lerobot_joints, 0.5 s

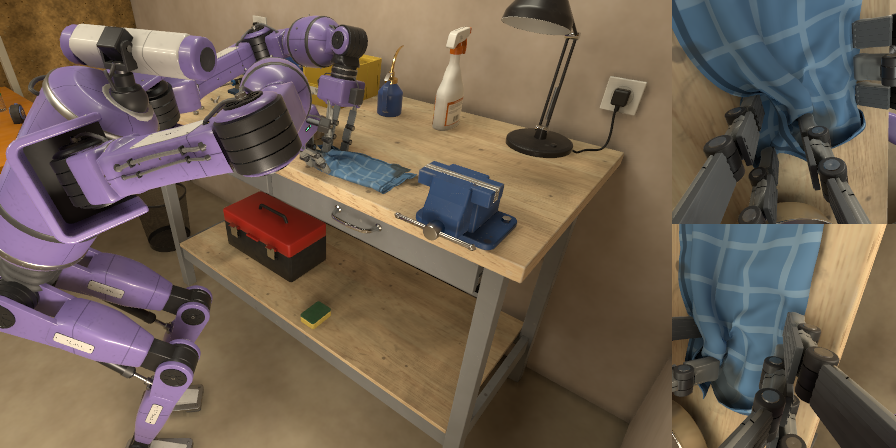R joints 144 61 -84 126 -94 67 147, 529 81 917, 34 33 -88, -63 -62 -47, 0. L joints 128 80 -71 101 118 -97 8, 570 168 929, -18 -17 -97, -69 -68 24, 26. Torso joints 235. Camera 517 -917 1397, 5 83 -55, 100 -6 0
{"right_j1.pos": 143.5, "right_j2.pos": 60.6, "right_j3.pos": -83.7, "right_j4.pos": 126.3, "right_j5.pos": -94.4, "right_j6.pos": 66.7, "right_j7.pos": 147.3, "right_grip.pos": 0, "left_j1.pos": 127.5, "left_j2.pos": 80.2, "left_j3.pos": -70.9, "left_j4.pos": 100.7, "left_j5.pos": 117.5, "left_j6.pos": -97.3, "left_j7.pos": 8.0, "left_grip.pos": 20, "t1.pos": 234.9}

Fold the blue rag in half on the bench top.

{"right_j1.pos": 143.1, "right_j2.pos": 60.5, "right_j3.pos": -83.9, "right_j4.pos": 126.1, "right_j5.pos": -94.5, "right_j6.pos": 66.5, "right_j7.pos": 147.1, "right_grip.pos": 0, "left_j1.pos": 130.1, "left_j2.pos": 79.8, "left_j3.pos": -69.5, "left_j4.pos": 98.4, "left_j5.pos": 117.7, "left_j6.pos": -101.1, "left_j7.pos": 8.0, "left_grip.pos": 23, "t1.pos": 234.8}
